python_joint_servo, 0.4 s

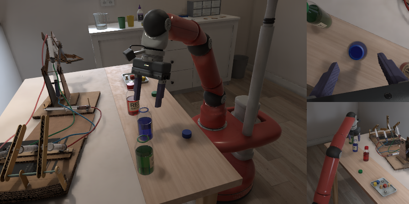R joints -28 25 17 50 -9 89 4, 521 346 132, 24 17 -96, 60 -80 0, 72. Torso joints 189. Camera 657 916 443, -23 -85 -48, -96 29 -5
arm.servo_j([-0.485, 0.429, 0.294, 0.873, -0.152, 1.558, 0.074])
arm.gripper.move(0.072)
torso.move(0.189)

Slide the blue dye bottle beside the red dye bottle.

arm.servo_j([-0.471, 0.431, 0.290, 1.035, -0.148, 1.395, 0.082])
